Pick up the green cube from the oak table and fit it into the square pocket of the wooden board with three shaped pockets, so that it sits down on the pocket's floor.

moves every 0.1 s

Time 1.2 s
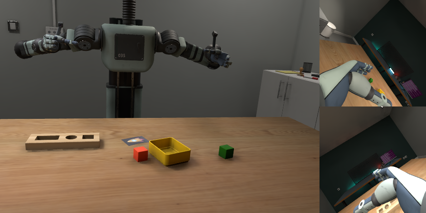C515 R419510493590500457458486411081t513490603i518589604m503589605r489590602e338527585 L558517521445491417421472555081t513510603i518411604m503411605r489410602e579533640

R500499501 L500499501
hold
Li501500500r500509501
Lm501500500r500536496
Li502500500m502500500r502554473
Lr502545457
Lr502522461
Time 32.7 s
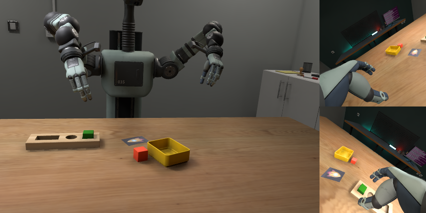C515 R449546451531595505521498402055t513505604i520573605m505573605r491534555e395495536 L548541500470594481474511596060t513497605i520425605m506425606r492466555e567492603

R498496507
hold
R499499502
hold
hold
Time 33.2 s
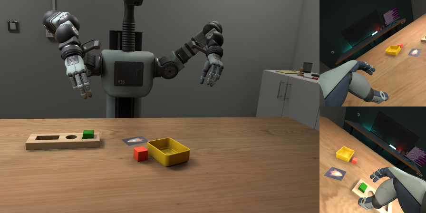C515 R449545453531595505521499402055t513505604i520573605m505573605r491533555e394494537 L548541500470594482474510596060t513497605i520425605m506425606r492466555e567492603

hold
hold
hold
R500500501
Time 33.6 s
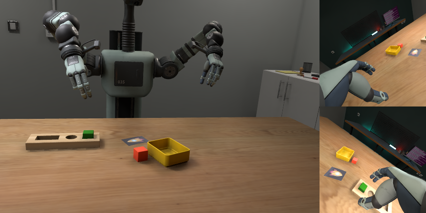C515 R449545453531595505521499402055t513505604i520573605m505573605r491533555e394494537 L548541500470594482474510596060t513497605i520425605m506425606r492466555e567492603

hold
hold
hold
hold
hold
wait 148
done
